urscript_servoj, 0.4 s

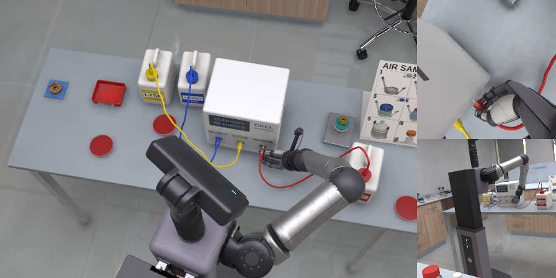R joints 116 33 22 107 11 -16 56, 452 -42 923, 1 96 -28, 15 -28 -95, 10, tips 13 28 105, 18 51 106, 3 50 105, -11 45 102. Torso joints 846. Base. Camera -214 -244 2538, 36 22 -91, 41 -91 -6
servoj([2.0251, 0.5737, 0.3763, 1.8637, 0.1857, -0.2868, 0.9835])
rq_move(225)
set_thumb([0.013, 0.028, 0.105])
set_index([0.018, 0.051, 0.106])
set_middle([0.003, 0.050, 0.105])
set_ring([-0.011, 0.045, 0.102])
set_torso([0.846])
set_base([0.000, 0.000, 0.0000])

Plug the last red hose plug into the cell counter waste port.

servoj([2.0479, 0.6103, 0.3596, 1.9295, 0.1768, -0.2453, 0.9654])
rq_move(255)
set_thumb([0.015, 0.051, 0.096])
set_index([0.017, 0.037, 0.101])
set_middle([0.004, 0.043, 0.102])
set_ring([-0.010, 0.043, 0.101])
